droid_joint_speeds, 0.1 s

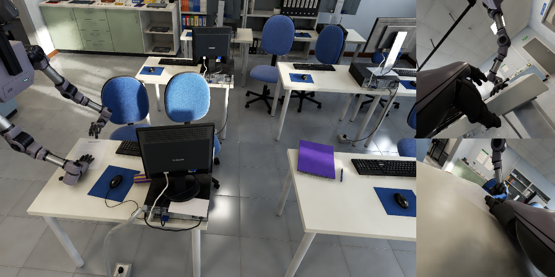R joints 17 -1 47 59 -88 -118, 358 -78 684, -9 42 -90, -20 88 43, 31, tips 55 104 75, 30 145 95, 5 154 100, -20 146 96, -44 122 85. L joints 4 20 42 117 -100 -129, 293 194 752, 19 -84 -50, -11 49 -86, 83, tips 15 2 125, 25 -96 126, 5 -96 125, -15 -96 122, -38 -94 107. Torso joints 525. Base. Camera 1368 -1110 1979, -13 76 -64, 98 18 2

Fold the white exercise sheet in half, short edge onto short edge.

[-0.24, -0.26, 0.32, -0.22, 0.08, 0.15, 0.69, 0.000, 0.000, 0.000, 0.000, 0.000, 0.000, 0.000, -0.011, 0.010, 0.000, 0.000, 0.000, -0.001, 0.010, -0.012, -0.01, 0.01, 0.01, 0.00, 0.00, 0.00, 0.14, 0.000, 0.000, 0.000, 0.000, 0.000, 0.000, 0.000, 0.000, 0.000, 0.000, 0.000, 0.000, 0.000, 0.000, 0.000, 0.000, 0.000, 0.000, 0.00]
